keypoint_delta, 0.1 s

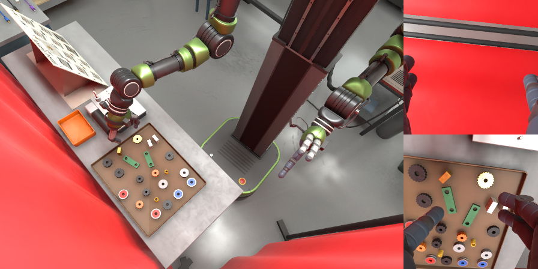R -226 862 413, 1 100 1, 56 -1 83, 66, tips 0 -42 146, 12 41 147, -12 41 147. L 295 641 223, -66 -7 -74, -5 100 -5, 126, tips 0 75 145, 12 -74 147, -12 -74 147. Base. Camera 1857, 6 90 43, 100 -7 0

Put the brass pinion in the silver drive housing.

R514555524506499522494499478t500512500i500488500m500488500 L500500500500500499500500500i500500500m500500500 B500500500
